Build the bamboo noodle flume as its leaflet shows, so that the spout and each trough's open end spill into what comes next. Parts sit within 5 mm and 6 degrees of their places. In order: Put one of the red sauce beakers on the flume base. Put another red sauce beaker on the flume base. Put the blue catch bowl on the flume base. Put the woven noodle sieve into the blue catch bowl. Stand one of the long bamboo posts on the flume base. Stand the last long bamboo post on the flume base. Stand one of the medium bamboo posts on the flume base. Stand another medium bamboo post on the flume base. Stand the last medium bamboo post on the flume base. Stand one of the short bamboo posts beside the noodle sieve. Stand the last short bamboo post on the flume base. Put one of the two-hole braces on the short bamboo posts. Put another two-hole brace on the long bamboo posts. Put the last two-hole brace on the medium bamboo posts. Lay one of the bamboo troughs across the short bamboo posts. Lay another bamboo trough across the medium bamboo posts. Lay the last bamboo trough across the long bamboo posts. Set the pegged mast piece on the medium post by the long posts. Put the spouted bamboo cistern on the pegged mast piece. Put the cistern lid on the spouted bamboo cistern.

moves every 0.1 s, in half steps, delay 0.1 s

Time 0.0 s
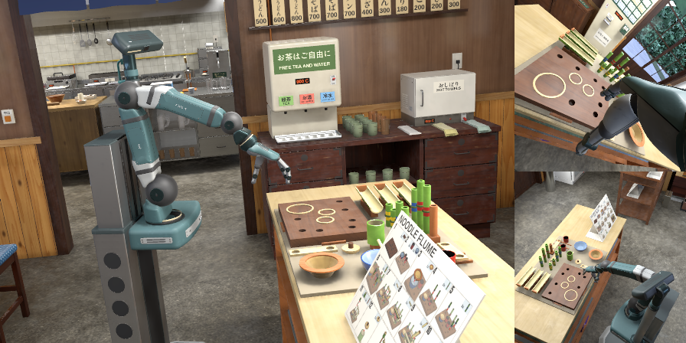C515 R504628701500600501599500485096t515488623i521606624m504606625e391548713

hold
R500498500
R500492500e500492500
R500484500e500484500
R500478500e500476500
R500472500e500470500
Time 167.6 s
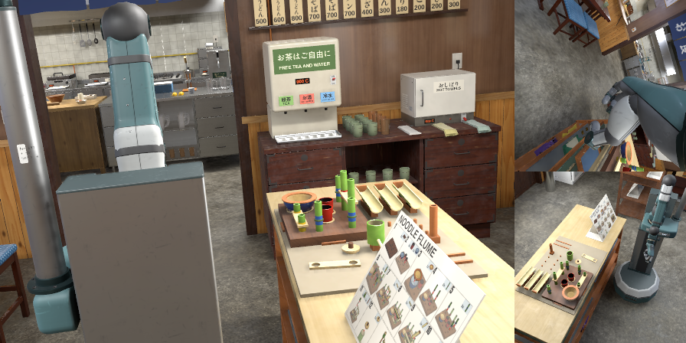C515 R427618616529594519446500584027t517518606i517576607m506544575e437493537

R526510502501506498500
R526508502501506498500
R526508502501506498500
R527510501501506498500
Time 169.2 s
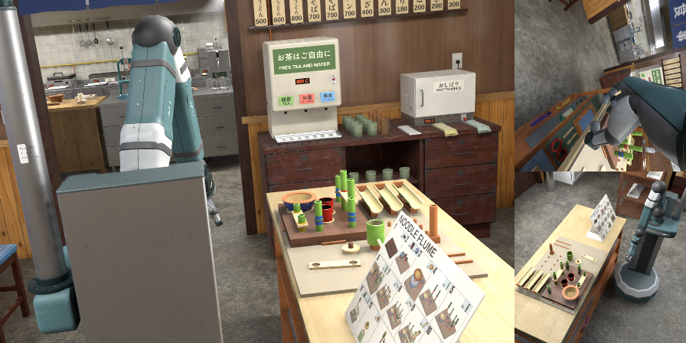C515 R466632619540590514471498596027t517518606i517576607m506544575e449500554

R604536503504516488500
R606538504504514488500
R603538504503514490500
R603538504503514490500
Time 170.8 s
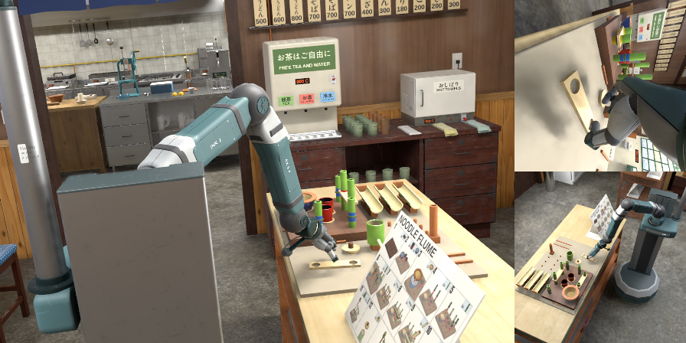C515 R549668624563577498506498600027t517518606i517576607m506544575e494542571

R516516502
R504506501
hold
hold
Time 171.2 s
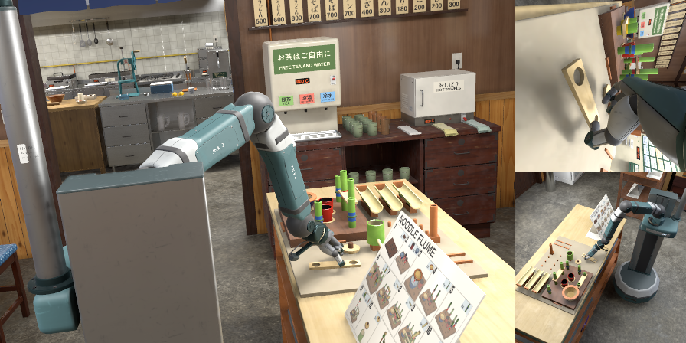C515 R553671625563577497507498600027t517518606i517576607m506544575e497547572

R498506499501498496500
R498512499500494490500
R498520499499494492500
R498524499499496494500
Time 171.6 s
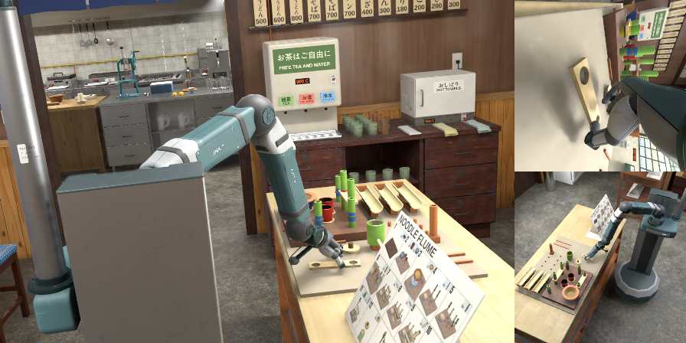C515 R553672624567574499505497600027t517518606i517576607m506544575e497549572

R498516499
hold
hold
Rt501504500i500495500
hold
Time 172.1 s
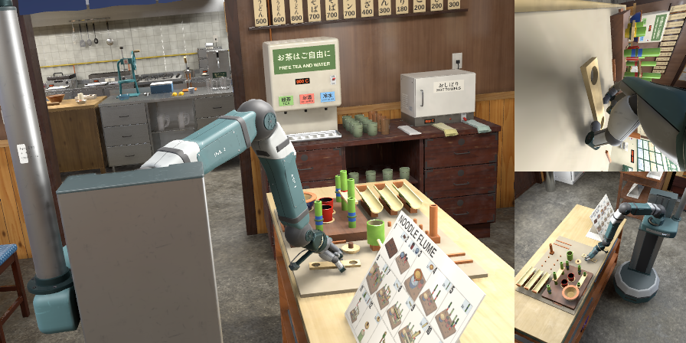C515 R553675624568573499504497600026t516518606i517576607m506544575e498552573

R502502501
Rt501503500i500495500
hold
Rt501500500i500500501
R500502500t501503500i501496499m500500498
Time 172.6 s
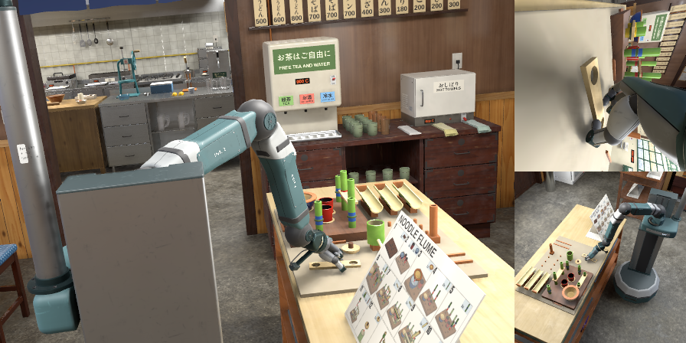C515 R553675624568573499504497600021t516521606i517569608m506544575e498552573

Rt501509498i501491496m500500497
Rt501513497i502487494m500500497
Rm500500497
Rt502514496i502485494m500500497
Ri503485494m500500497
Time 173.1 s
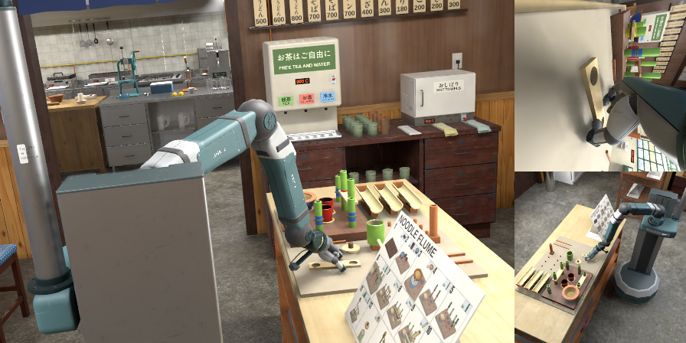C515 R553675624568573499504498600019t515522606i517569607m506544571e498552573

Rm500500497
R502500501m500500497
R500486503
R501466508t502514495m500500497
R505442526502498501500t501511496i501489496m500500497
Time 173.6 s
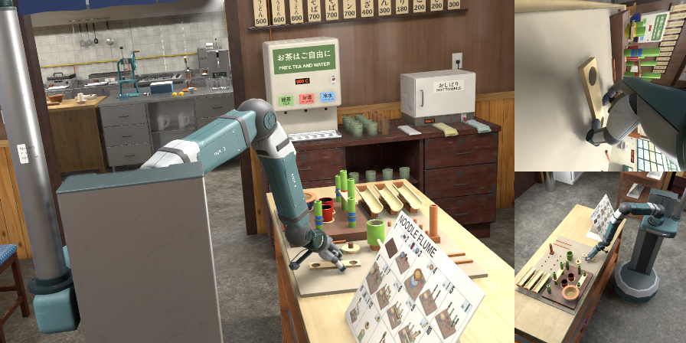C515 R553674624568573499504497600019t516522607i518569608m506544567e497551573

R509426550502496501500t501506497i500493497
R512426570500494503500m500501498
R513432581500494503500
R515436588503494502500
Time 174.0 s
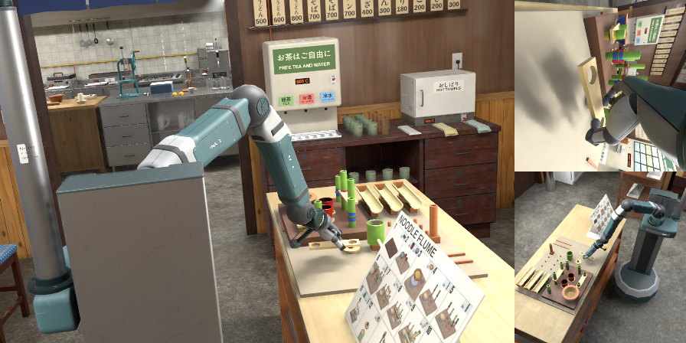C515 R555660634567574501501497600019t517523607i517569608m506544564e493542572

R516438591503496502500
R513442594502496504500
R512446595502494504500
R513450597t499507497i501492497
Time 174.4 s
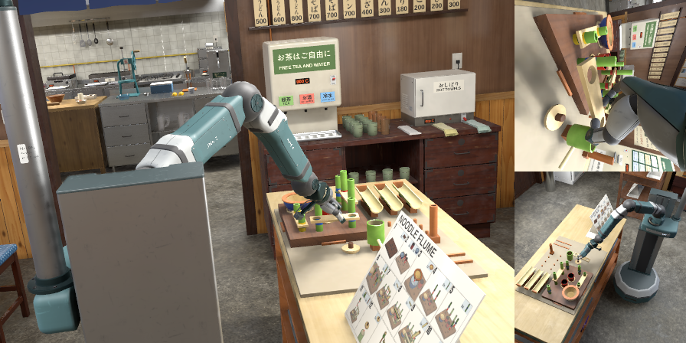C515 R558647654565576505498496600019t518523607i517569608m506545563e490542575

R513458597502494501500t499508497i502490497
R510476584502496501500t499510496i502489496
R508494567502496501500t499511496i502488495
R504510541t500513495i502486494
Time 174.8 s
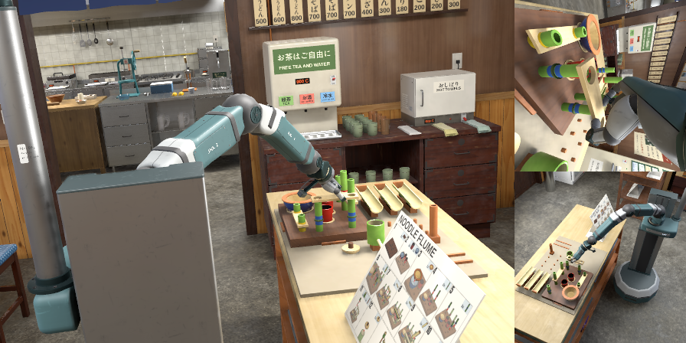C515 R561638674564577508494495600019t517523607i517569608m506545563e489551580

R501516516t501514494i503485493
R499510504t501512495i503486494
Rt500508497i501491497m500500499
Rt500505497i500492497
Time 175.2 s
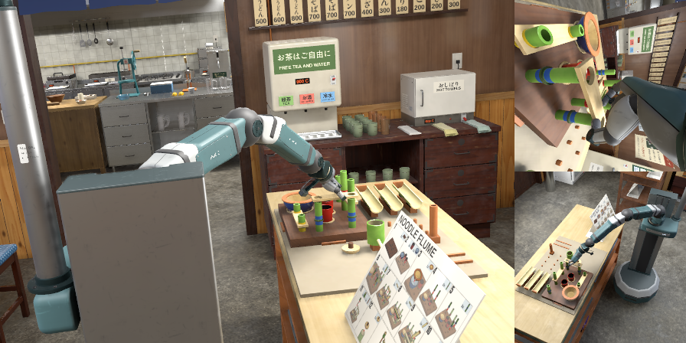C515 R562640679563577508493495600019t516523607i518569608m506545563e489558582

hold
hold
R500500500497500500500
R499502502496498502500
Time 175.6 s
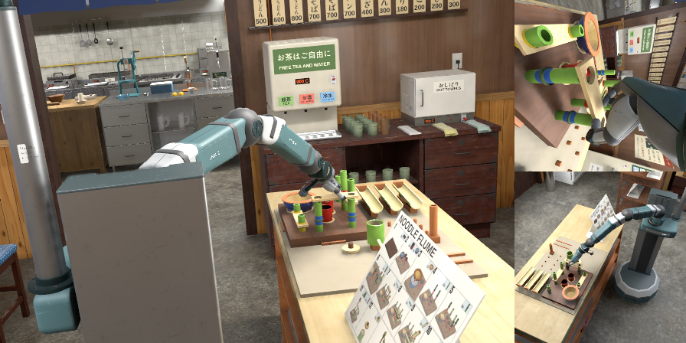C515 R561640679563577509493495600019t517523607i517569608m506545562e489558582

R500504503
R499506502496500502500
R500508500
R500510500500500500500
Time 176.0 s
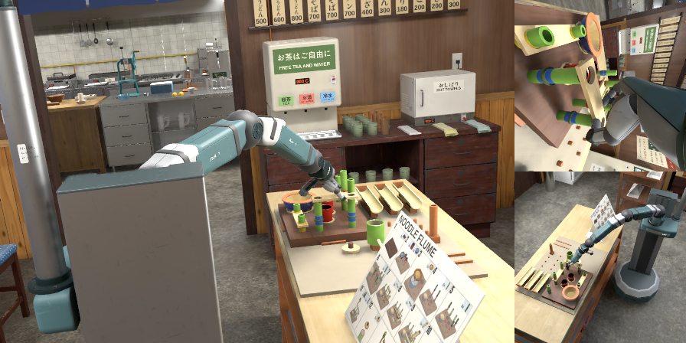C515 R561641679562578507492497600019t517523607i517569608m506545562e489559582

R500512500
R500510500
R500506500
hold
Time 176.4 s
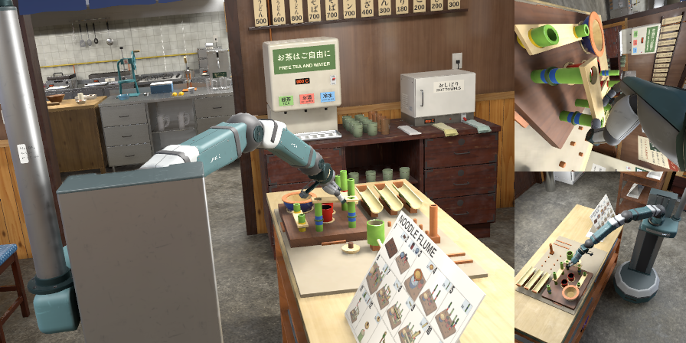C515 R561643679562578507492497600019t517523607i517569608m506545562e489561582

hold
hold
R500518500
R500536500
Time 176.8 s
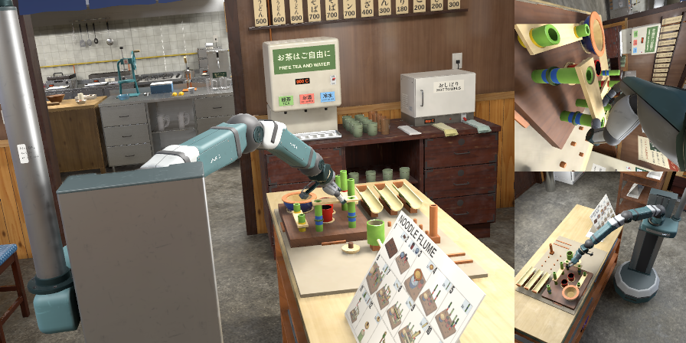C515 R561644679562578507492497600019t517523606i517569608m506545562e489562582

R500546500
R500548500
R500540500
R498530499
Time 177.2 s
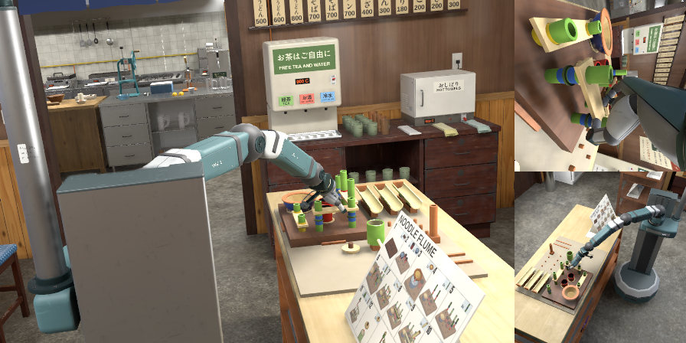C515 R562653679562578507493497600019t517523606i517569608m506545562e490569583

R498516499
hold
hold
hold
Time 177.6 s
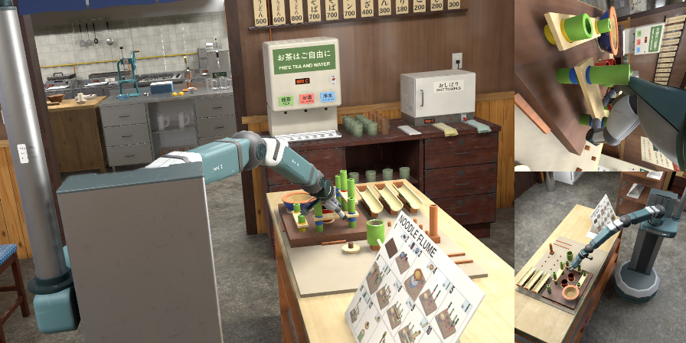C515 R561657679562578507492497600019t517523606i517569608m506545562e490572583

Rt500503499i501496499
R500498500t500501500i500499500
Rt500498500i500502500
Rt499495501i499504500
hold
Rt500498500i500503500m500500501
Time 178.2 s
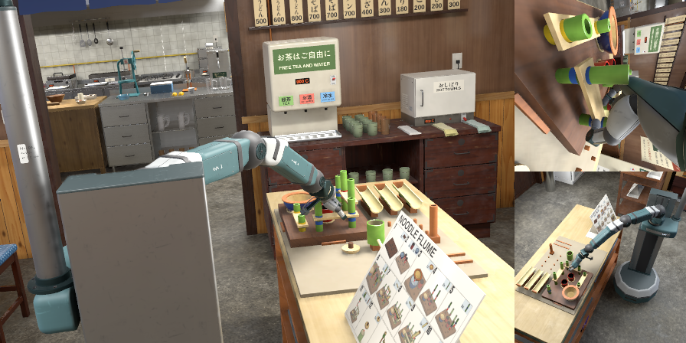C515 R561657679562578507492497600022t516521607i517571608m506545562e490572583

Rt500500499m500499506
R500496500m500499509
R500478500i500500499m500499508
R494462498500502503500m500500506
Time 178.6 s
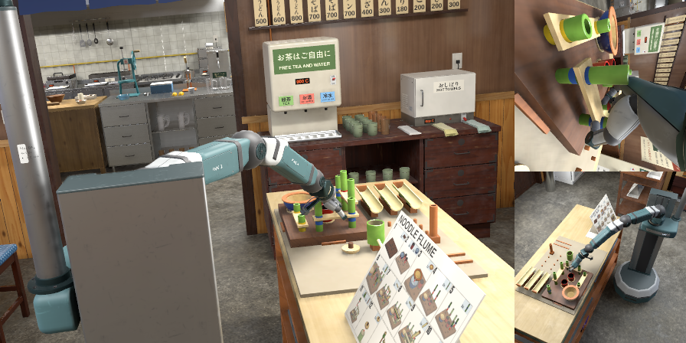C515 R561656679562578507492497600025t516519607i517574608m506544567e490572583

R475450486501502506500
R457448471501504508500m500500502
R440446461503506512500
R428448452502508517500m500500501
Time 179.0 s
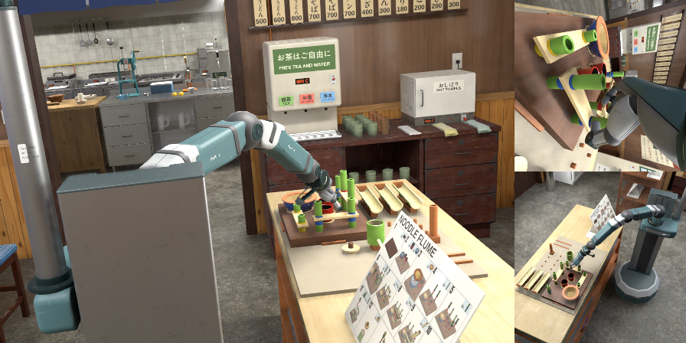C515 R557647676560580507494496600025t516519607i517574607m506544573e488557582

R424452448502510520500
R424458448503512522500
R421460449504514524500
R419462447502514524500
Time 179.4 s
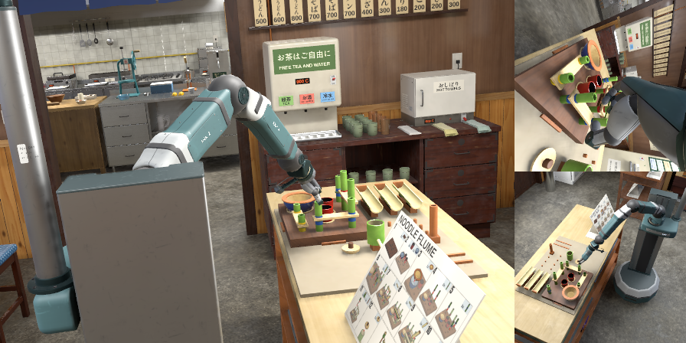C515 R540637665549587505502493600025t516519607i517574607m506544574e481535577

R419462447502514524500
R419462447502516524500
R419464447502516524500
R419466447502516524500
